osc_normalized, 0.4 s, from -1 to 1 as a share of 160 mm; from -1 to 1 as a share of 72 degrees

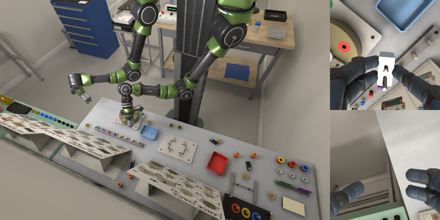R 486 -554 951, 0 0 -100, 9 100 0, 50, tips 0 -34 131, 12 33 132, -12 33 132. L 489 -129 977, 7 -7 -100, 73 68 0, 14, tips 0 17 145, 12 -15 146, -12 -14 147. Base. Camera 798 337 1808, -48 -32 -81, -50 86 -4

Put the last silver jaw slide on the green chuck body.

[0.000, 0.000, 0.000, 0.000, 0.000, 0.000, 0.20, 0.000, 0.000, 0.000, 0.000, 0.000, 0.000, 0.000, 0.000, 0.000, -0.101, -0.189, -0.008, 0.037, 0.027, -0.183, 1.00, 0.000, 0.000, 0.000, 0.000, 0.000, 0.000, 0.000, 0.000, 0.000, 0.000, 0.000, 0.000]
